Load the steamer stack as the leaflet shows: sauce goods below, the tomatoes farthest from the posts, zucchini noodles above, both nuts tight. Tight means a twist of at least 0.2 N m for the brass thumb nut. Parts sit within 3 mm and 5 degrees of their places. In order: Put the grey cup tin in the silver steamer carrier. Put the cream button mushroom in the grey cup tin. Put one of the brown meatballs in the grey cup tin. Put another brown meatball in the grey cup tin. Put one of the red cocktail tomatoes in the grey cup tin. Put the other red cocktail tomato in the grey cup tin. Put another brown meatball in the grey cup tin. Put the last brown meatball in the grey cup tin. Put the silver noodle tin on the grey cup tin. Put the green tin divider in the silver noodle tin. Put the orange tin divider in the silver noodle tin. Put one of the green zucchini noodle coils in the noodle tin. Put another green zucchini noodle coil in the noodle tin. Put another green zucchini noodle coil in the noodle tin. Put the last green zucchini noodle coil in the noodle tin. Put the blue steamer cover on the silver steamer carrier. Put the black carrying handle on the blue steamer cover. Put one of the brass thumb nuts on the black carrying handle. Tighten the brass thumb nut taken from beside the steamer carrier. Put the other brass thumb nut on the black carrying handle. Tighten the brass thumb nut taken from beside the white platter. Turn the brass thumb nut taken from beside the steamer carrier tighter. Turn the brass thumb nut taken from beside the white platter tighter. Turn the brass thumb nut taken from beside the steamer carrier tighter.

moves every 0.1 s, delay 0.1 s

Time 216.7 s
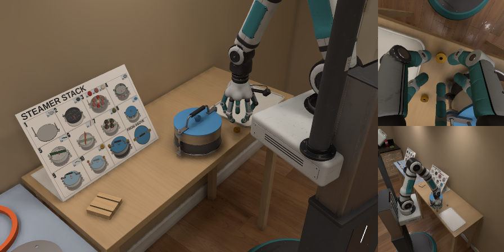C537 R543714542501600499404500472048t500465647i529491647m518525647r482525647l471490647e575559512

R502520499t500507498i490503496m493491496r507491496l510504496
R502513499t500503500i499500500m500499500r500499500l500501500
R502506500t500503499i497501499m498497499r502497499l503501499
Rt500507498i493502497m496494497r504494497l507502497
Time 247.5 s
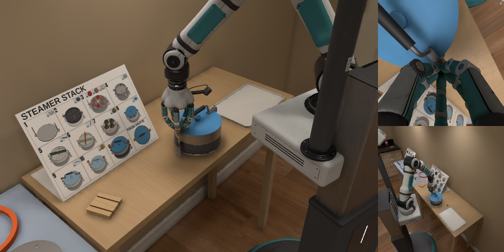C537 R489697508500600500420500440010t500486647i512495646m508510646r493511646l488496646e561562495

R501506501500552500500
R501506502500552500500
R501506502500552500500m500503501r497501501
R501506502500552500500
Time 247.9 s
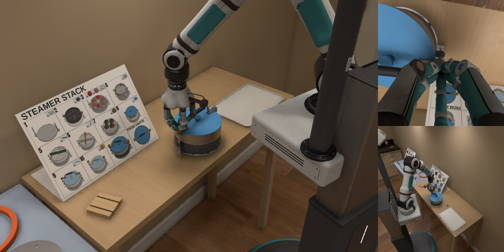C537 R489697508500600500401500513010t500486647i512495646m508510646r493511646l488496646e561562495

R501506502500552500500
R501506502500552499500r497501501
R502506501500552499500i503503501
R502505501500552500500
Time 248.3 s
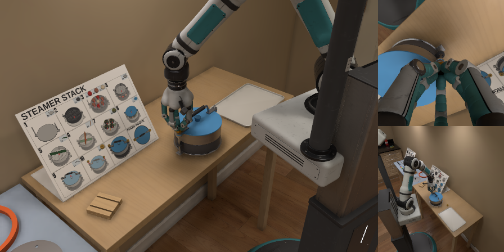C537 R489697508500600500438500579010t500486647i512495646m508510646r492511646l488496646e560562495

R502505502500552500500l497501502
R502505502500552500500m501503502
R502505501500552500500
R502505501500552500500r497501502
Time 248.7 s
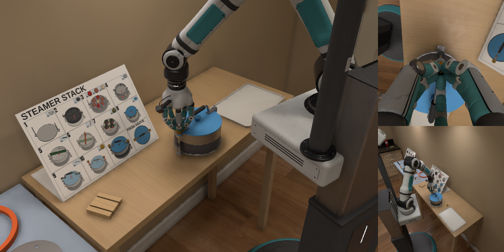C537 R489697508500600500511500599011t500487647i512496646m508510646r492511646l488496646e560562495

R502505501500553500500
R502506501500553500500i501499501
R502506501500552500500i500499500
R502506501500552500500m501504501l497500501
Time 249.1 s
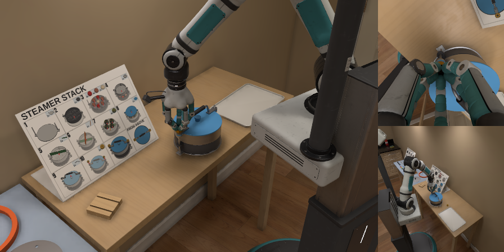C537 R489697508500600500578500563011t500487647i513497647m507511647r492511647l487496647e560562495

R502506500500550500500i500499500r498501501
R502506500500532500500
R502505500500512500500m502503502
R502505500500503500500l497499502
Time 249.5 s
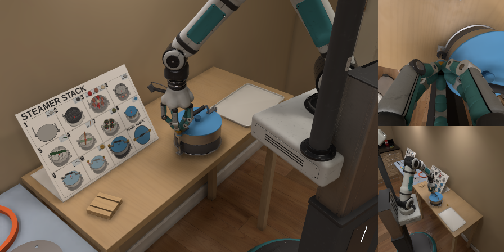C537 R489697508500600500599500512011t500487647i513496647m508511646r492511646l487496646e560562495

hold
hold
R502500500
R502494500500498500500
R502494500500481500500
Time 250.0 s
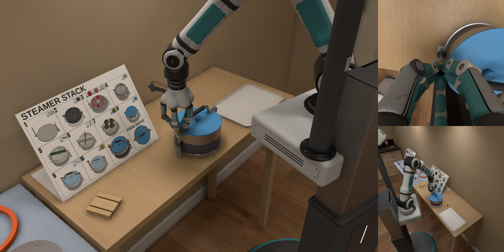C537 R489696508500600500599500512014t500487647i513496647m509513648r490511647l485496648e561562495

R502496500500462500500m499499500r501500500l501500500
R502498500500452500500m499498499l502500499
R501499500500449501500r502499499
R501499500500449500500m499498499
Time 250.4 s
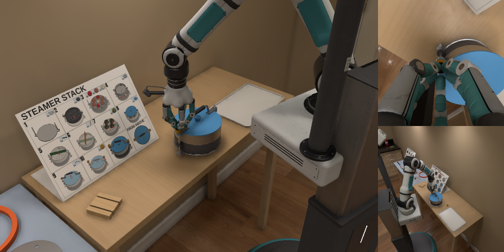C537 R489695508500600500570500571013t500486647i513496647m509512647r491511647l486496647e562562494

R501499500500449500500
R501500500500449500500
R502500500500449500500
R502499500500449500500
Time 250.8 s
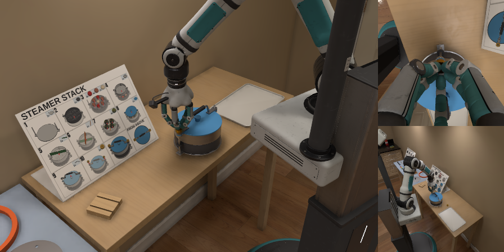C537 R489695508500600500501500600011t500486647i513496647m508511647r492511647l487496647e562562494

R501499500499450500500
R501499500499450500500
R501499500500449500500
R502499500500449500500
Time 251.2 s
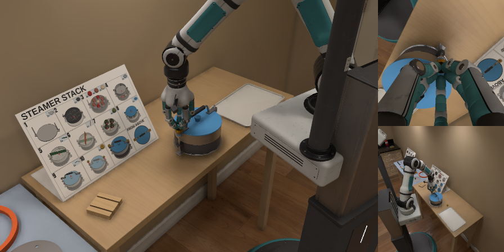C537 R489695508500600500431500572011t500486647i513496647m508511647r492511647l487496647e562562495

R502499500500449500500
R501499500500449501500
R501499499500449501500
R501500500500449500500
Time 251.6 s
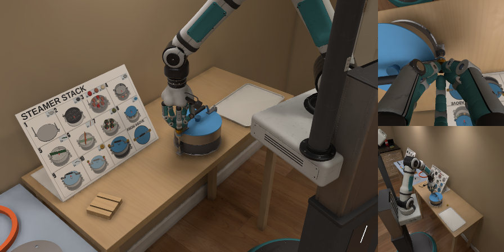C537 R489695508500600500400500503011t500486647i513496647m508511647r492511647l487496647e562561494

R501500500500449500500
R501499500500449500500
R502499500500449500500
R502499500500449500500
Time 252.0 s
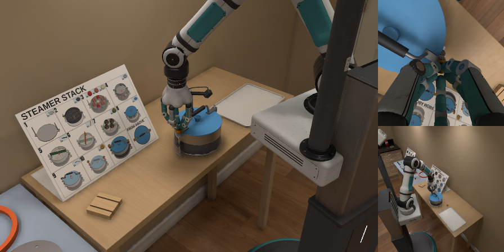C537 R489695508500600500427500432011t500486647i513496647m508511647r492511647l487496647e562562495

R502499500500450500500
R501499499500450500500
R501499499500449501500
R501499500500449501500
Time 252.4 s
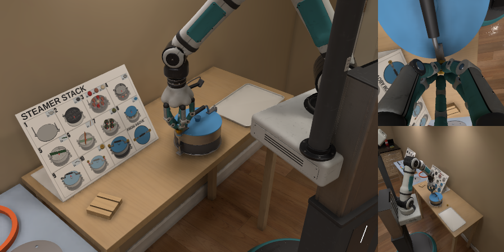C537 R489695508500600500495500400011t500486647i513496647m508511647r492511647l487496647e562562495

R502499500500449500500
R502499500500449500500
R501500500500452500500
R501502500500469500500
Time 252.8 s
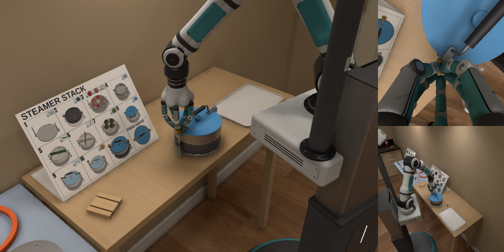C537 R489695508500600500565500424011t500486647i513496647m508511647r492511647l487496647e562562495

R501505500500488501500
R501507500
R502506500500503500500
R502506500500520500500
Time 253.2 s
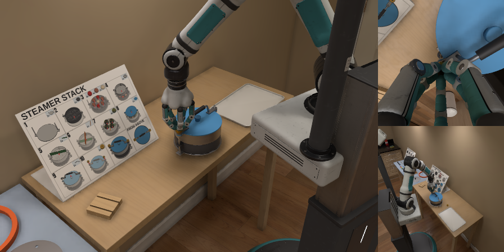C537 R489697508500600500572500430011t500486647i513496647m508510647r492511646l487496647e561562495

R502506500500539500500
R502506500500549499500
R502506500500552499500r499501500
R502506500500553499500m499502501
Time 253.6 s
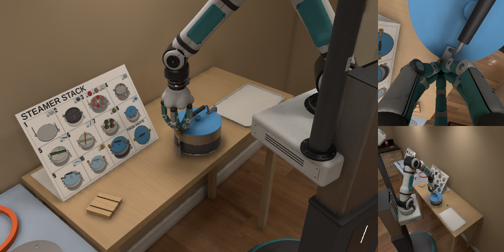C537 R489697508500600500514500401010t500486647i513495647m509510646r493510646l487496646e560562495

R502506500500552500500r499501501
R502506501500552500500
R502506501500552499500m498503501
R502506500500552499500
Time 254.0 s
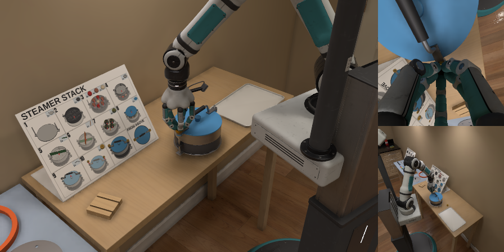C537 R489697508499600500440499420010t500487647i514495647m509509646r492511646l488496646e560562495

R502506500500552499500m498504501
R502506500500552499500l499501501
R502506500500552499500
R502505500500552500500m498505501
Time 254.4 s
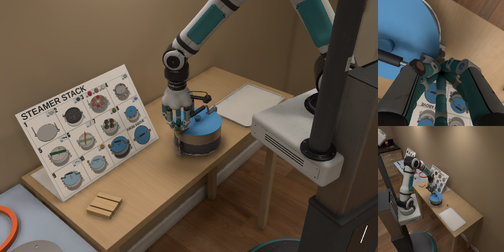C537 R489697508500600500401500484010t500487647i514495647m508510646r493510646l488495646e560562495

R502505500500552500500i498501499
R502505500499552500500i498502499r498501501l498501501
R501505500499552500500
R501505500499552500500
